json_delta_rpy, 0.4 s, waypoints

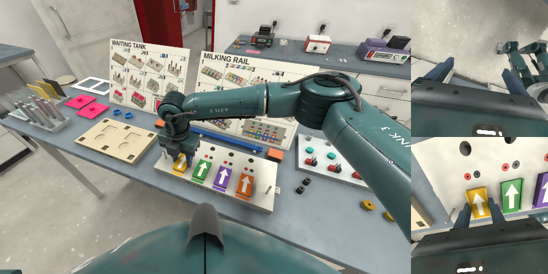R 422 75 48, 0 0 -100, -37 -93 0, 39. L 217 472 206, 0 0 -100, -19 -98 0, 110. Base. Head 0 45. Camera 110 0 474, 70 0 -71, 0 -100 0

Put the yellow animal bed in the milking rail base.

{"right": {"position": {"x": -0.1, "y": -0.8, "z": -4.3}, "rotation": {"roll": -0.1, "pitch": 0.0, "yaw": 0.0}, "grip": 0.27}}
